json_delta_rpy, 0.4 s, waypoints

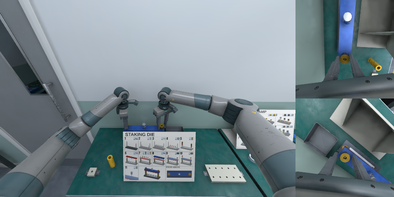R 654 -107 984, -1 0 -100, -49 87 0, 51. L 658 151 986, -1 1 -100, -98 -19 1, 33. Base. Camera 147 -1 1550, 84 -1 -55, -1 -100 0

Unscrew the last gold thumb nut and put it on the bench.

{"right": {"position": {"x": -0.5, "y": 1.1, "z": 0.0}, "rotation": {"roll": 0.0, "pitch": 0.1, "yaw": -23.0}}, "left": {"position": {"x": 0.0, "y": 0.0, "z": 0.3}, "grip": 0.18}, "base": {"forward": -0.1, "left": 0.0, "turn_left": 0.0}}
